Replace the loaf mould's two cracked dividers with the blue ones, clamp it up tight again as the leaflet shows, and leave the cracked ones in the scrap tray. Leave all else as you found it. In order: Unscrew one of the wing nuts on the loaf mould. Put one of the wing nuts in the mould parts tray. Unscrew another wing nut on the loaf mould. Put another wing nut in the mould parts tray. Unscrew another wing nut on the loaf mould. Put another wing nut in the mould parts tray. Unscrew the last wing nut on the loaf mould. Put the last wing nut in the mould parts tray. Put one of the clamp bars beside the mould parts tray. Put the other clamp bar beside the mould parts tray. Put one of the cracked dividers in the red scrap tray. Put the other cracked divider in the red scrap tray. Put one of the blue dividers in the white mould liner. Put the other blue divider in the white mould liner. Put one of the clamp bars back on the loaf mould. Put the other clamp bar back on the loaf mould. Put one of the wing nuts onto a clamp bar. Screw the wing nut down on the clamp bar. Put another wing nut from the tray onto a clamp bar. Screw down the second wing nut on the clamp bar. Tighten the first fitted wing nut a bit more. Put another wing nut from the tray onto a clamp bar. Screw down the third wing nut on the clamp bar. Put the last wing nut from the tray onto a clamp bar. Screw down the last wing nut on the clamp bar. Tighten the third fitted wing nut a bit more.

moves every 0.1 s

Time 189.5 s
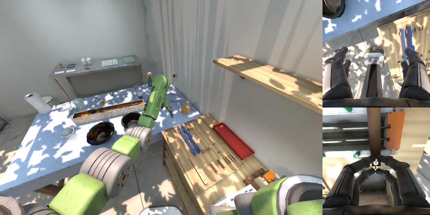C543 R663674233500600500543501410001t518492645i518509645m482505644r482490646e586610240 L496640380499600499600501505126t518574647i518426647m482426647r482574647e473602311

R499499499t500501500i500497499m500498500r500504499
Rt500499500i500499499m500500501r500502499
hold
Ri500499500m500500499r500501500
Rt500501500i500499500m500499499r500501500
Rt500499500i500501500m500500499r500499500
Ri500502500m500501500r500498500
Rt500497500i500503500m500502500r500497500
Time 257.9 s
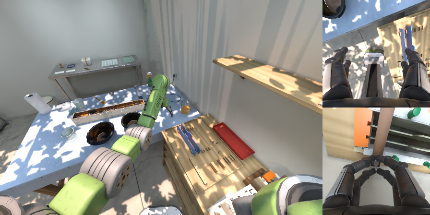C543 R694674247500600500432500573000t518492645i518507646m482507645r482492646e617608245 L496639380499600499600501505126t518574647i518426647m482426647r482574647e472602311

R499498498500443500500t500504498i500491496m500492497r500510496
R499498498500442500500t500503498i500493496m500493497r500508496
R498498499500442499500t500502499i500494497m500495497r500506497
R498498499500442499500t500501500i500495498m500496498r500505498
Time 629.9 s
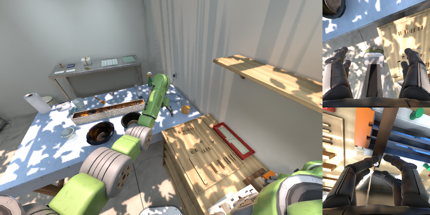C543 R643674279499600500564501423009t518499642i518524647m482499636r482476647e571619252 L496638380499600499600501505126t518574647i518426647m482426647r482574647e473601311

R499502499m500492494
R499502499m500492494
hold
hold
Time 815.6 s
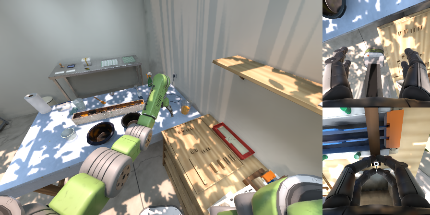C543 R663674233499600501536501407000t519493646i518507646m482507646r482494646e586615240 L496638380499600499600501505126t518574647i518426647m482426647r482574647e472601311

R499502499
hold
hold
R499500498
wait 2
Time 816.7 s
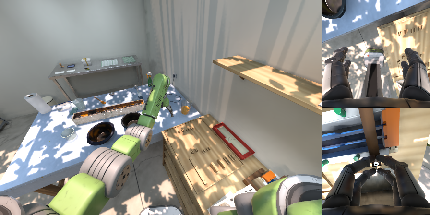C543 R663675234500600501520501402001t518491646i518508646m482509647r482493646e586616240 L496638380499600499600501505126t518574647i518426647m482426647r482574647e473601311

R499500499500552500500
R499499499500557500500m500498499
R499499499500558500500
R499499499500557500500t500502499
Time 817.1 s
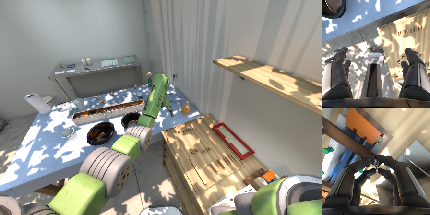C543 R663675234500600501445501416002t519490646i518508646m482510647r482493646e586620240 L496638380499600499600501505126t518574647i518426647m482426647r482574647e472601311

R499500498500557500500m500497499
R499500498500558500500
R499499498500558500500t500503499
R499499499500558500500m500497499
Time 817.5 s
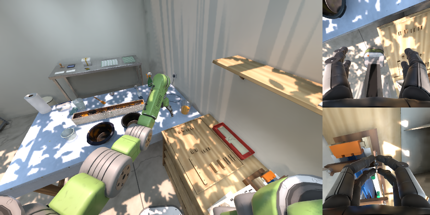C543 R664675233501600500401501484002t519490646i518508646m482509646r482492646e587623240 L496638380499600499600501505126t518574647i518426647m482426647r482574647e472601311

R499499499500558500500
R499499499500558500500t500503498
R499500499500557500500
R499500499500555500500
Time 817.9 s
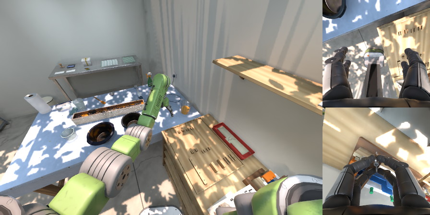C543 R664675233501600499422501563001t519491646i518508646m482509646r482492646e587626240 L496638380499600499600501505126t518574647i518426647m482426647r482574647e472601311

R499499499500550500500t500503499
R498499499500536500500
R499499499501518500500m500497499
hold
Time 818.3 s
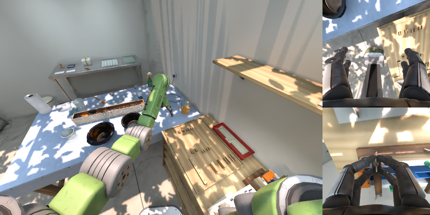C543 R663675233501600499464501593001t519491646i518508646m482509646r482492646e588628240 L496638380499600499600501505126t518574647i518426647m482426647r482574647e472601311

hold
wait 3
R498499499
hold
Rm500497498
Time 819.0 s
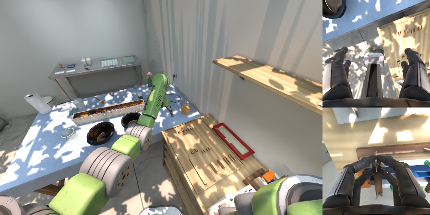C543 R663675233501600500464501593001t519492646i518508646m482508646r482492646e588628240 L496638380499600499600501505126t518574647i518426647m482426647r482574647e472601311

hold
hold
Rt499497499i500506500m500504499r500494499
Rt499488500i500512500m500512500r500486499
Rt500482500i500515500m500518500r500481499
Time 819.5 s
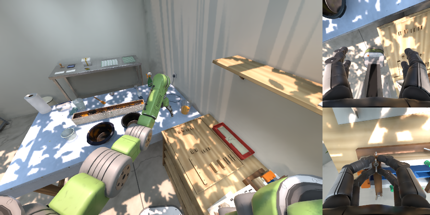C543 R663675233500600500464501593009t518488645i518513646m482511645r482487646e588628240 L496638380499600499600501505126t518574647i518426647m482426647r482574647e472601311

Rt500486501m500514501r500487501
R499499499t501494501m500507501r500494501
hold
R499499499500490500500
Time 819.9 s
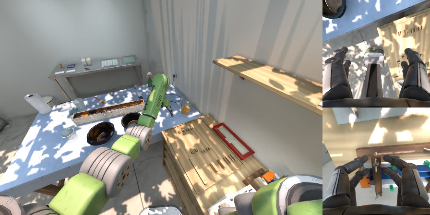C543 R663675233501600500464501593033t519475646i518524646m482525646r482475646e588628240 L496638380499600499600501505126t518574647i518426647m482426647r482574647e472601311

R499499499500473500500e500492501
R499499499500458500500
R499498499500449500500
R498499499500444500500
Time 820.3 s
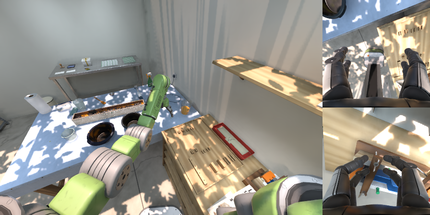C543 R663676233500600500422500562033t519475647i518524646m482524646r482475646e588626240 L496639380499600499600501505126t518574647i518426647m482426647r482574647e472602311

R499499499500442500500
R499499499500442500500
R499499499500443500500
R499499499500443499500
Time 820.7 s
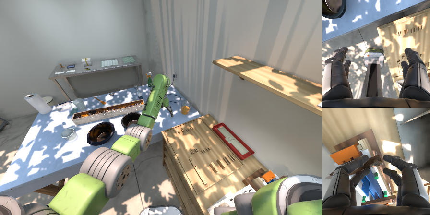C543 R664676233500600500401500483033t519475647i518524646m482524646r482475646e587623240 L496639380499600499600501505126t518574647i518426647m482426647r482574647e472602311

R498499499501443499500
R498499499501442500500
R499499498500442500500
R499499499500442500500
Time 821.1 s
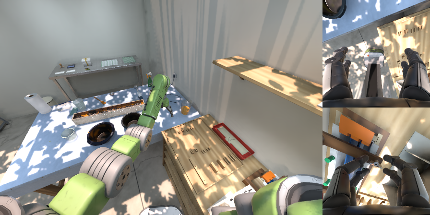C543 R663676234500600501446501416033t519475647i518524646m482524646r482475646e586620240 L496639380499600499600501505126t518574647i518426647m482426647r482574647e472602311

R499499499500442500500
R499499499500446500500
R499499499500451500500
R499499499500464500500
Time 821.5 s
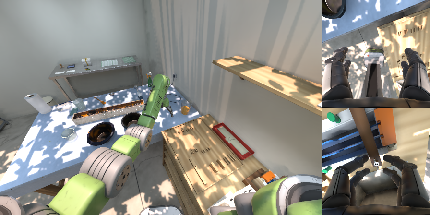C543 R663676234499600500513501401033t519475647i518524646m482524646r482475646e586617240 L496639380499600499600501505126t518574647i518426647m482426647r482574647e472602311

R499499499500482500500
hold
hold
Rt500503500i500498500m500498500r500502500
Rt500505500i500496500m500496500r500504500
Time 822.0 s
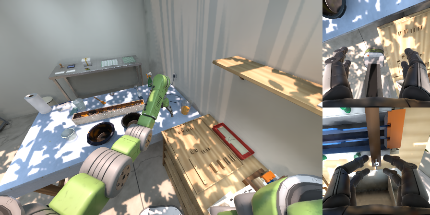C543 R663676234499600500536500407032t519476647i518524646m482524646r482475646e586616240 L496639380499600499600501505126t518574647i518426647m482426647r482574647e472602311

Rr500504500
Rt500505500i500496500m500496500r500504500
Rt500505500i500496500m500496500r500504500
Rt500505500i500496500m500496500r500504500
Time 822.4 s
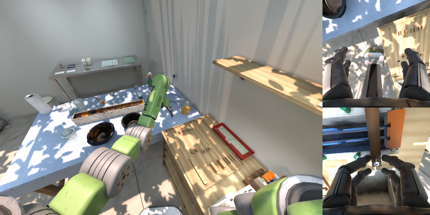C543 R663676234499600500536500407021t519482647i518519646m482520646r482480646e586616240 L496639380499600499600501505126t518574647i518426647m482426647r482574647e472602311

Rt500505500i500496500m500496500r500504500
Rt500505500i500496500m500496500r500504500
Rt500505500i500496500m500496500r500504500
Ri500496500m500496500r500504500
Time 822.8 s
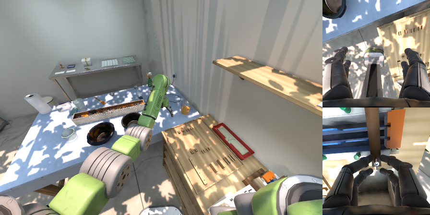C543 R663676234499600500536500407010t519489647i518515646m482515646r482485646e586616240 L496639380499600499600501505126t518574647i518426647m482426647r482574647e472602311

Ri500496500m500496500r500504500
Ri500496500m500496500r500504500
Rt500504499i500496499m500496499r500504499
Rt499500500i500499500m500499500r500501500
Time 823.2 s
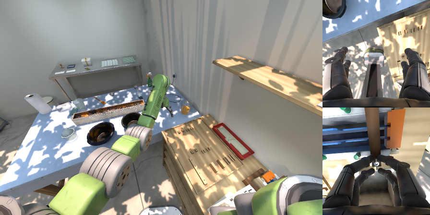C543 R663676234499600500536500407003t519491646i518510646m482511646r482489646e586616240 L496639380499600499600501505126t518574647i518426647m482426647r482574647e472602311

R499499498501503499500t500502499i500498499m500498499r500503499
R499499498501518499500t500498501i500500501m500500501r500501501
R499500499500535500500
R499499499500547500500
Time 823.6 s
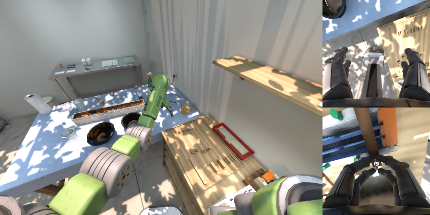C543 R663676234500600501512501401005t519489647i518510647m482511647r482490647e586618240 L496639380499600499600501505126t518574647i518426647m482426647r482574647e472602311

R499499499500554500500m500498500
R499499498500557500500t500502499m500497499
R499500499500557500500
R499499499500558500500m500496499
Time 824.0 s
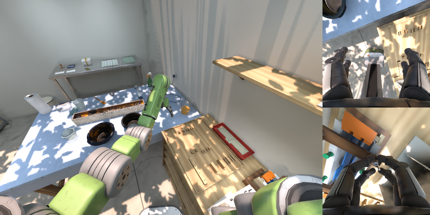C543 R663676233500600501437501422004t519490647i518510647m482512648r482491647e586621240 L496639380499600499600501505126t518574647i518426647m482426647r482574647e472602311

R499499500500558500500
R499499499500557500500
R499500499500557500500m500501500
R499500499500558500500
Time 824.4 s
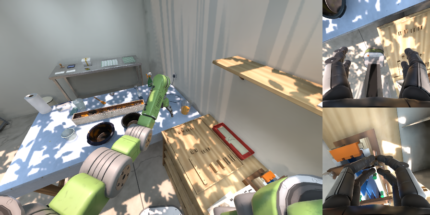C543 R663676233501600500400501495004t519490647i518510647m482508647r482491647e587624240 L496639380499600499600501505126t518574647i518426647m482426647r482574647e472602311

R499499499500558500500
R499499499500558500500
R499500499500557500500
R499499499500552500500
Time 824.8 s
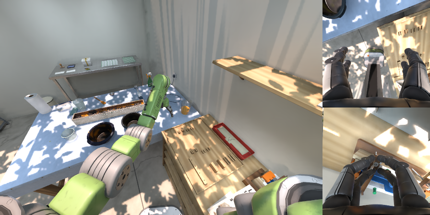C543 R663676233501600499429501570004t519490647i518510647m482510647r482491647e588627240 L496639380499600499600501505126t518574647i518426647m482426647r482574647e472602311

R499499498500544500500r500499500
R499499498500527500500
hold
Rr500498500
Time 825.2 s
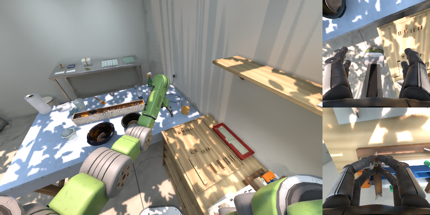C543 R663676233500600499464501593004t519490647i518510647m482510647r482491647e588629240 L496639380499600499600501505126t518574647i518426647m482426647r482574647e472602311

Ri500500499
R498499499500498500500t500497500i500502499m500502500r500495500
R499499499500485500500t500492500i500509499m500508500r500489500
R499499499501470500500t500487500i500515500m500513500r500482500
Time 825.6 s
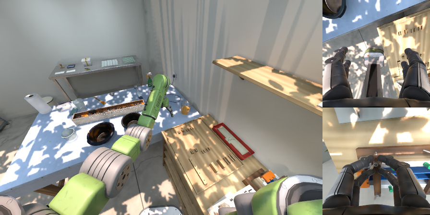C543 R663676233500600499456501590009t519488647i518512646m482512647r482487646e588629240 L496639380499600499600501505126t518574647i518426647m482426647r482574647e472602311

R499499498501455500500t500488500m500513500r500483500
R498499499500447500500i500508501r500492500e498490501
R499499499500443499500r500499500
R499499499500443500500
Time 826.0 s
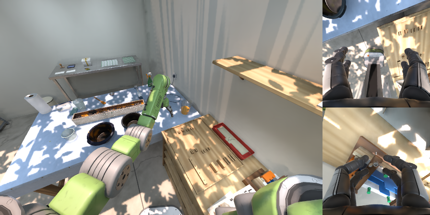C543 R663676233501600500408501539033t519476647i518524647m482524647r482473646e587625240 L496639380499600499600501505126t518574647i518426647m482426647r482574647e472602311

R499499498500442500500r500502500
R499499499500442500500
R499500499500442500500
R499500499500444500500
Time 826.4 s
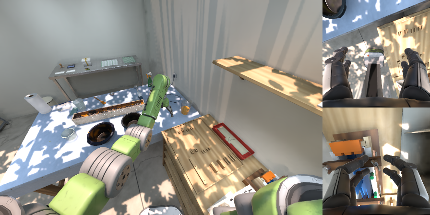C543 R663676233500600500409500458033t519476647i518525647m482525647r482475646e587622240 L496639380499600499600501505126t518574647i518426647m482426647r482574647e472602311

R499499499501450500500
R499498499501460500500
R499499499500477500500
R499500499500492499500
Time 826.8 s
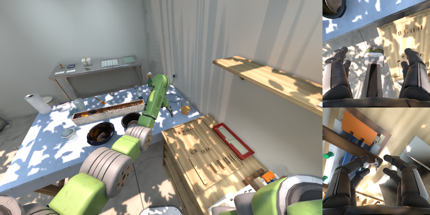C543 R663676234500600501445501416033t519476647i518525647m482525647r482475646e587620240 L496639380499600499600501505126t518574647i518426647m482426647r482574647e472602311

hold
R498499499500500500500
hold
hold
Rt500503500i500497500m500497500r500502500
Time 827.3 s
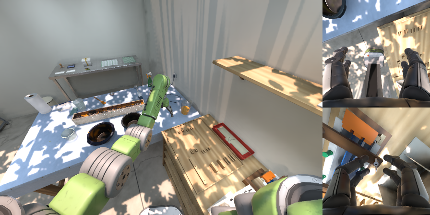C543 R663676234500600501448500415033t519476647i518525647m482525647r482475646e586620240 L496639380499600499600501505126t518574647i518426647m482426647r482574647e472602311

Rt500505500i500494500m500495500r500504500
Rt500505500m500495500r500504500
Rt500505500i500494500m500495500r500504500
Rt500505500i500494500m500495500r500504500
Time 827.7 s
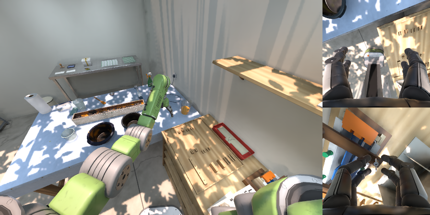C543 R663676234500600501448500415021t519482647i518518647m482519647r482480646e586620240 L496639380499600499600501505126t518574647i518426647m482426647r482574647e472602311

Rt500505500i500494500m500495500r500504500
Rt500505500i500494500m500495500r500504500
Rt500505500i500494500m500495500r500504500
Rt500504500m500495500r500504500
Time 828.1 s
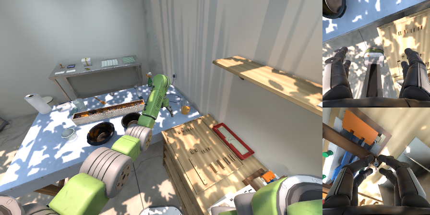C543 R663676234500600500448500415007t519488647i518511647m482513647r482484646e586620240 L496639380499600499600501505126t518574647i518426647m482426647r482574647e472602311

Rm500496500r500504500
Rr500504500
Ri500499499r500501500
R499499498500503500500r500503500
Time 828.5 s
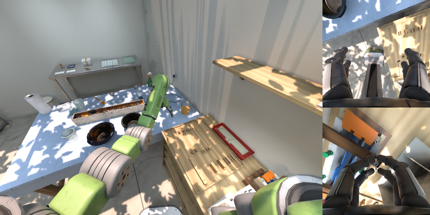C543 R663676234500600500447500415004t519490647i518509647m482510647r482488646e586620240 L496639380499600499600501505126t518574647i518426647m482426647r482574647e472602311

R499499498500515500500
R499499499500530500500i500501500
R499499499500544500500t500501500
R499499499500554500500
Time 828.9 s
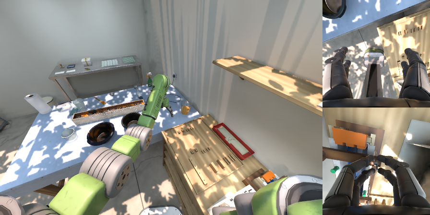C543 R663676233500600500414500449006t519488647i518510646m482511647r482490646e586622240 L496639380499600499600501505126t518574647i518426647m482426647r482574647e472602311

R499499498500557499500t499503499
R498499499500557499500m500498499
R498500499500558500500t500504498
R499499499500558500500
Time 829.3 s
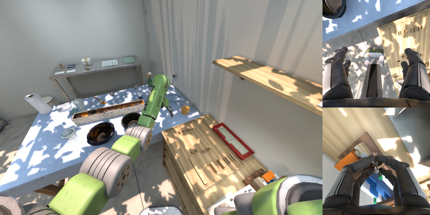C543 R663676233501600500405501530005t518489647i518510646m482512647r482490646e587625240 L496639380499600499600501505126t518574647i518426647m482426647r482574647e472602311

R500499500500558500500m500496498
R499499499500556500500t499503499m500495498
R499499499501550500500t499503499m500494498
R499499498501541500500
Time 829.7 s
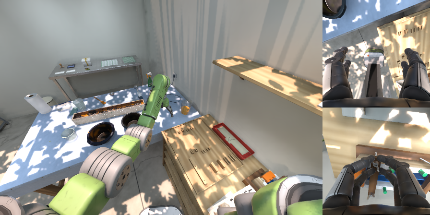C543 R663676233500600499451501587004t518490646i518510646m482513647r482490646e588628240 L496639380499600499600501505126t518574647i518426647m482426647r482574647e472602311

R500499498500524500500m500493498
hold
Rm500492497
Rm500491497
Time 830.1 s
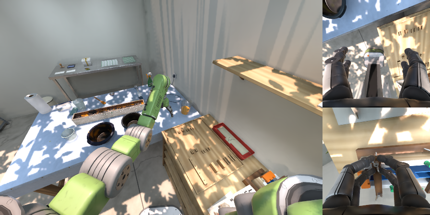C543 R663676233500600499464501593004t518490646i518510646m482513647r482490646e588629240 L496639380499600499600501505126t518574647i518426647m482426647r482574647e473602311

Rt500499499i500503500m500494497r500497500
Rt500492499i500509500m500501497r500491500
Rt500484500i500514501m500508498r500486501
Rt500484500i500512500m500510498r500488500
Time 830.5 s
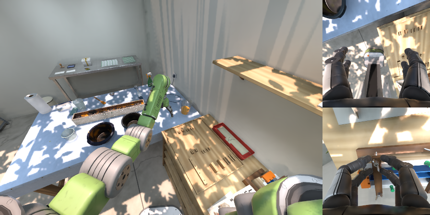C543 R663676232500600499464501593024t518479646i518519647m482516645r482481647e588629240 L496639380499600499600501505126t518574647i518426647m482426647r482574647e472602311

Rt500490500m500510499
Rt500498500i500503500m500506501
R498499500500497500500t500502501
R498499500500482500500
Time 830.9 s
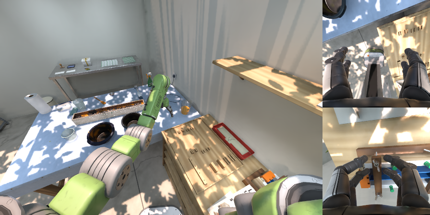C543 R663676233500600499460501592034t518475647i518524647m482524646r482476646e588629240 L496639380499600499600501505126t518574647i518426647m482426647r482574647e472602311

R499499499500465500500m500500501
R499499499500453500500
R499499499500446500500
R499500499500443500500
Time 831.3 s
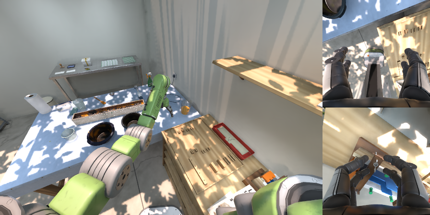C543 R663676233501600499411501545033t518476647i518524647m482524647r482476646e587627240 L496639380499600499600501505126t518574647i518426647m482426647r482574647e472602311

R499499499501442500500
R499499499501442500500e499489500
R499499499500443500500
R499499499500442499500
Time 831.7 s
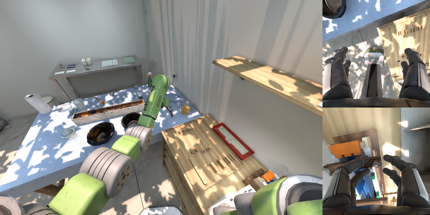C543 R663676233500600500407500464033t518476647i518524647m482524647r482476646e587623240 L496639380499600499600501505126t518574647i518426647m482426647r482574647e472602311

R499499499500442499500
R499499499500442500500
R499499499500443500500
R499499499500443500500
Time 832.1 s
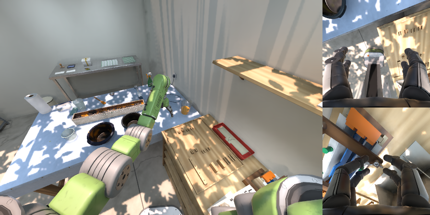C543 R663676234500600501465501406033t518476647i518524647m482524647r482476646e586620240 L496639380499600499600501505126t518574647i518426647m482426647r482574647e472602311

R498499498500444500500
R499499499500448500500
R499500499500456500500
R499500499500473500500
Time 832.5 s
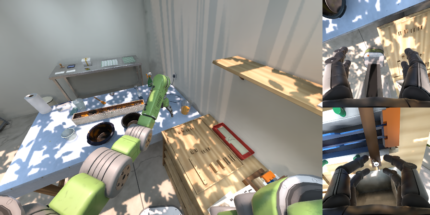C543 R663676234500600500532500405033t518476647i518524647m482524647r482476646e586617240 L496639380499600499600501505126t518574647i518426647m482426647r482574647e472602311

R499499499501490500500
R499499499501498500500
hold
hold
Rt500504500i500497500m500497500r500502500
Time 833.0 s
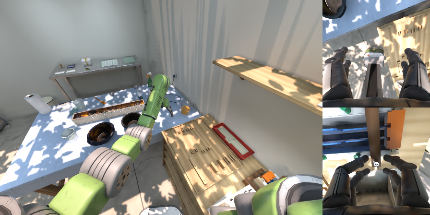C543 R663676234500600501536501407033t518476647i518524647m482524647r482476646e586616240 L496639380499600499600501505126t518574647i518426647m482426647r482574647e472602311

Rt500506500i500495500m500495500r500504500
Rt500506500i500495500m500495500r500504500
Rt500506500i500495500m500495500r500504500
Rt500506500i500495500m500495500r500504500
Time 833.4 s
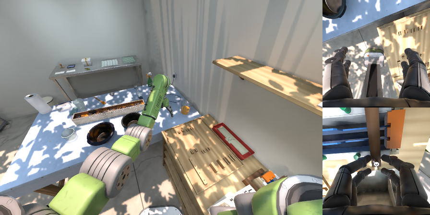C543 R663676234500600501536501407020t518483647i518519647m482519647r482480646e586616240 L496639380499600499600501505126t518574647i518426647m482426647r482574647e472602311

Rt500506500i500495500m500495500r500504500
Rt500506500i500495500m500495500r500504500
Rt500501500i500494500m500495500r500504501
Ri500495500m500495500r500504500
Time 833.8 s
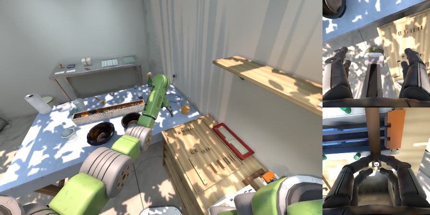C543 R663676234500600501536501407010t518487647i518513647m482514647r482484647e586616240 L496639380499600499600501505126t518574647i518426647m482426647r482574647e472602311

Rt500500499m500500499r500505500
R499499499500503500500t500503499i500498499m500497499r500502499
R499499499500518500500t500507497i500494497m500493497r500506497
R499499499500535500500t500511496i500490495m500487495r500510496
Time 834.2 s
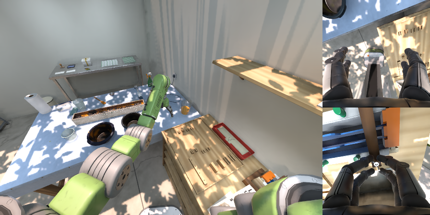C543 R663676234499600501520501402004t519488647i518508645m482513647r482489645e586617240 L496639380499600499600501505126t518574647i518426647m482426647r482574647e472602311

R498499499500548500500t500507498i500495498m500491497r500505498
R499498498500554500500t500507498i500497499m500491497r500503499
R499498498500557500500t499507497i500497499m500490496r500502499
R499498498500558500500t499509496i500495498m500488495r500504498
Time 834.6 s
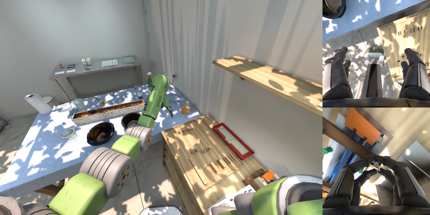C543 R663676233500600501445501416000t519489647i518503643m482511646r482495643e586620240 L496639380499600499600501505126t518574647i518426647m482426647r482574647e472602311

R499498499500558500500t499510496i500494498m500487495r500505498
R499498499500557500500t499511496
R499498499499557500500i500495498r500503499
R498498498499558500500m500487494r500503499
